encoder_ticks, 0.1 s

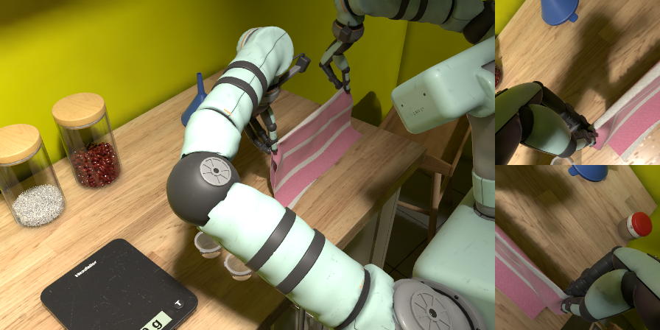R joints 126 78 -79 98 149 -119 87, 512 -230 116, -48 -2 -88, 88 4 -48, 0, tips 11 32 105, 18 40 105, 3 41 105. L joints 133 50 -81 91 149 -115 111, 502 38 116, -47 -2 -88, -88 -4 47, 0, tips 14 -32 105, 18 -42 105, 5 -39 104. Torso joints 114. Camera 43 587 666, 53 -56 -64, -75 -66 -4
3478,2935,1147,3165,3746,693,3038,0,11,32,105,18,40,105,3,41,105,3563,2619,1126,3079,3741,740,3307,0,14,-32,105,18,-42,105,5,-39,104,114

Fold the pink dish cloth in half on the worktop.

3419,2892,1158,3109,3672,740,2983,0,17,66,86,15,19,93,5,29,98,3509,2594,1130,3027,3675,762,3254,0,17,-64,87,15,-19,93,4,-31,99,114
